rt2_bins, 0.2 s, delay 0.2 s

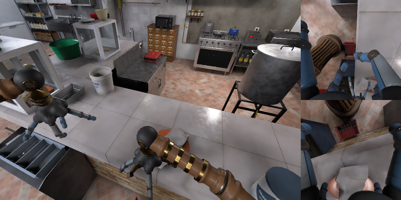R 363 -478 53, -1 1 -100, 94 -33 -1, 195, tips 0 -137 159, 136 0 162, 0 138 162, -138 0 162. L 628 -147 240, 0 0 -100, 100 0 0, 32, tips 0 26 179, 146 0 157, 0 -26 179, -144 0 159. Camera 88 -375 771, 70 -30 -65, -40 -92 -1

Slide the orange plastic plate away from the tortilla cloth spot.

0 129 126 115 128 128 128 0 128 128 128 128 128 128 128 128 128 128 128 128 128 128 128 128 128 128 212 128 128 128 128 128 128 128 128 128 128 128 128
